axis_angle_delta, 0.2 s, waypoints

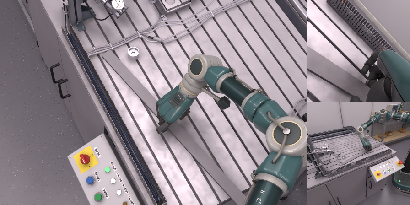R 261 -601 13, 0 0 -100, 54 84 0, 28, tips 16 17 107, 16 77 107, 6 43 74, -10 41 66, -22 40 60. Camera 215 21 1366, 8 -44 -89, -95 -29 6

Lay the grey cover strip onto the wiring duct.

position: 0.0 0.0 -0.3; gripper: 2.8; thumb: 0.0 0.0 0.0; index: 0.0 0.0 0.0; middle: 0.0 0.1 0.0; ring: -0.1 -0.1 0.0; little: 0.0 0.0 0.0
